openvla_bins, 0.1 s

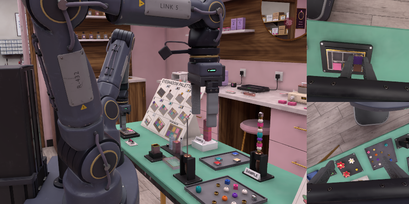R 114 29 659, 2 98 19, -12 -19 97, 110. L -160 128 1507, 2 98 19, -45 -16 88, 21. Base. Camera 451, -2 -98 -19

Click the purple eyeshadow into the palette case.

128 128 128 128 128 128 255 128 129 128 128 128 128 37 128 128 128
